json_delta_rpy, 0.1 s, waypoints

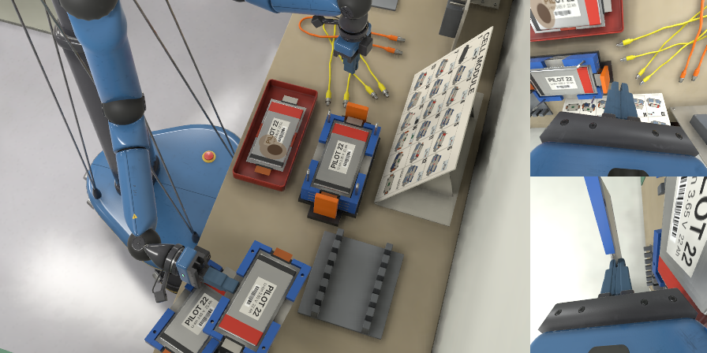R 437 -516 147, 99 -16 2, 2 0 -100, 1. L 537 100 195, 5 -2 -100, 27 96 0, 4. Base. Camera 704 -1035 1677, -16 46 -87, 95 31 -2

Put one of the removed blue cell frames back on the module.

{"right": {"position": {"x": 72.8, "y": 91.3, "z": 3.0}, "rotation": {"roll": -0.4, "pitch": -1.2, "yaw": 5.9}, "grip": 0.00}, "left": {"position": {"x": -0.6, "y": 1.0, "z": 0.2}, "rotation": {"roll": -0.1, "pitch": 0.0, "yaw": 0.0}, "grip": 0.07}, "base": {"forward": -0.2, "left": -0.4, "turn_left": 0.0}}
